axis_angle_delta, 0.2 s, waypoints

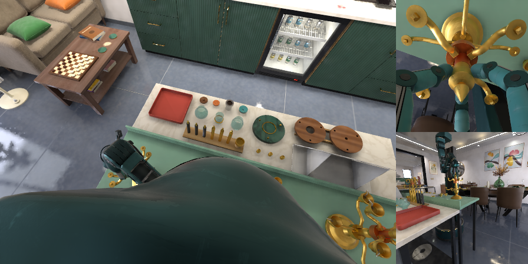R 197 345 1036, 0 0 -100, -13 -99 0, 27, tips 0 -22 152, 19 11 152, -18 10 152. Base. Camera 90 19 1719, 44 13 -89, 28 -96 0

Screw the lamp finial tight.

position: 0.0 0.0 0.0; rotation: 0.04 0.00 -1.00 0.7; gripper: 1.2; thumb: 0.0 1.2 -0.5; index: -1.4 -0.9 -0.7; middle: 1.3 -0.8 -0.7
base: 0.0 0.0 0.0
